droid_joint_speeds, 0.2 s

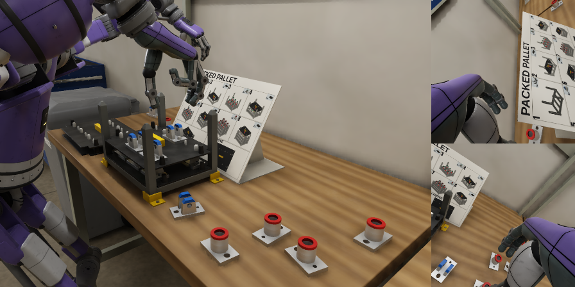R joints 133 92 -81 116 97 -81 9, 399 -371 306, -1 0 -100, 96 29 -1, 54, tips 15 12 125, 24 81 126, 6 81 126, -10 40 66. L joints 133 71 -87 111 84 -74 9, 503 294 306, 13 22 -97, -88 48 0, 52, tips 15 -13 124, 24 -81 125, 6 -80 125, -10 -41 66. Torso joints 466. Base. Camera 380 -977 451, 15 92 -36, 99 -16 0

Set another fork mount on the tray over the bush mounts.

[0.00, 0.00, 0.00, 0.00, 0.00, 0.00, 0.00, 0.44, 0.000, 0.000, 0.000, 0.000, 0.000, 0.000, 0.000, 0.000, 0.000, 0.000, 0.000, 0.000, -0.21, 0.18, 0.13, -0.76, 0.44, 0.25, -1.51, 0.45, 0.000, 0.000, 0.000, 0.000, 0.000, 0.000, 0.000, 0.000, 0.000, 0.000, 0.000, 0.000, 0.000, 0.000, 0.000, 0.00]
